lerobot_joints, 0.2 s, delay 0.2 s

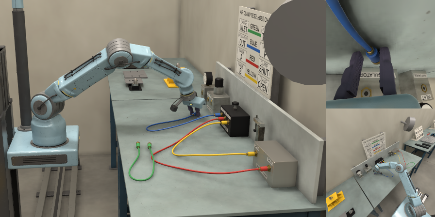R joints 27 50 42 83 -37 45 -36, 708 20 875, 31 25 -92, -64 77 -1, 27. Torso joints 429. Base. Camera 247 -1956 1519, 15 94 -30, 99 -16 2
{"j1.pos": 26.7, "j2.pos": 49.9, "j3.pos": 42.2, "j4.pos": 83.0, "j5.pos": -37.4, "j6.pos": 45.2, "j7.pos": -35.7, "grip.pos": 37, "t1.pos": 428.5, "forward.pos": 0.0, "left.pos": 0.0, "turn_left.pos": 0.0}

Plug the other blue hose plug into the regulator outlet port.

{"j1.pos": 26.7, "j2.pos": 50.0, "j3.pos": 42.2, "j4.pos": 82.9, "j5.pos": -37.5, "j6.pos": 45.1, "j7.pos": -35.8, "grip.pos": 0, "t1.pos": 428.4, "forward.pos": 0.0, "left.pos": -0.2, "turn_left.pos": 0.0}
